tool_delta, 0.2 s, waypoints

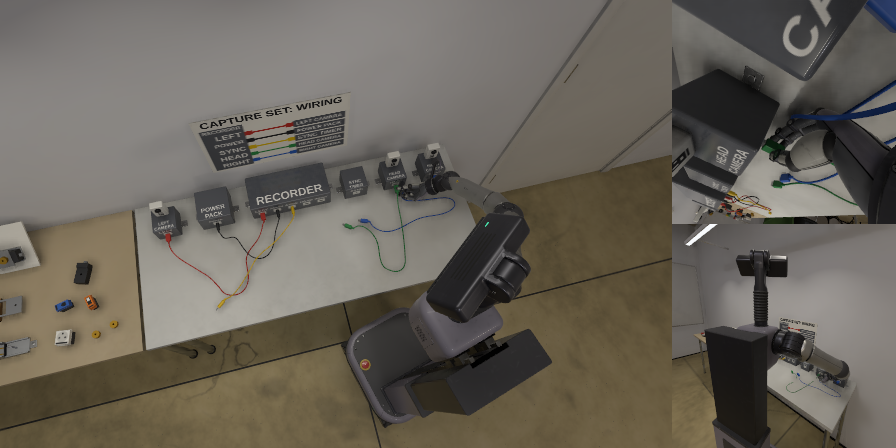R 261 1475 741, -99 6 11, 4 99 -14, 5, tips 9 30 104, 22 47 105, 5 50 106, -8 37 47. Base. Camera 1514, 1 93 38, 100 -1 0

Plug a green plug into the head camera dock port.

R505498502500500499495t508534482i494483491m499483491r500500500 B500500500
